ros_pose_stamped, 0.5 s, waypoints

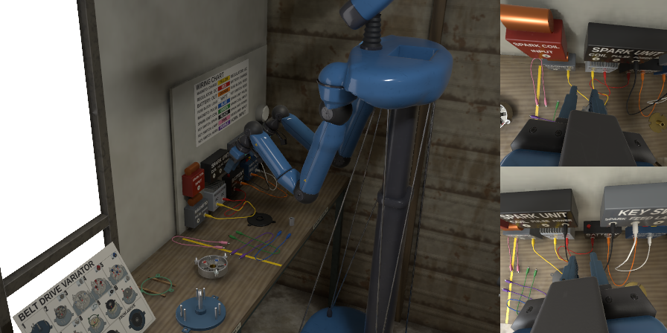R 545 -104 269, 53 10 -84, 18 -98 0, 26. L 548 110 272, 51 -7 -86, -14 -99 0, 26. Base. Camera -467 2032 1256, 39 -82 -41, -90 -44 1
right_pose: {position: {x: 0.5448, y: -0.1040, z: 0.2690}, orientation: {x: -0.956, y: -0.085, z: -0.280, w: 0.025}}
right_gripper: {position: 0.0257}
left_pose: {position: {x: 0.5481, y: 0.1096, z: 0.2717}, orientation: {x: 0.962, y: -0.065, z: 0.264, w: 0.019}}
left_gripper: {position: 0.0257}
base: {forward: 0.0000, left: 0.0000, turn_left: 0.000}

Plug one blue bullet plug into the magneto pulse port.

right_pose: {position: {x: 0.5448, y: -0.1038, z: 0.2690}, orientation: {x: -0.956, y: -0.085, z: -0.280, w: 0.025}}
left_pose: {position: {x: 0.5482, y: 0.1095, z: 0.2714}, orientation: {x: 0.963, y: -0.058, z: 0.264, w: 0.016}}
base: {forward: 0.0022, left: 0.0870, turn_left: 0.001}
